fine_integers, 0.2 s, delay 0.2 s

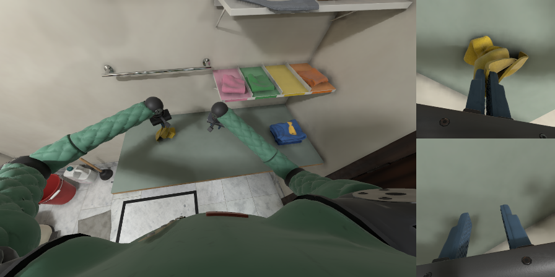R 704 -146 912, 31 0 -95, 41 90 13, 40. L 740 173 937, 24 0 -97, -31 95 -8, 4. Base. Head -9 54. Camera 135 -10 1602, 57 -9 -82, -15 -99 0
70420,-14601,91229,6256,27601,995,4000,74010,17302,93651,-4707,28611,-557,440,0,0,0,-1506,9494

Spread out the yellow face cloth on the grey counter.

68651,-17531,90671,8074,27190,1322,4000,73324,14055,90697,-8439,28122,-720,369,-12,-2,0,-1516,9474
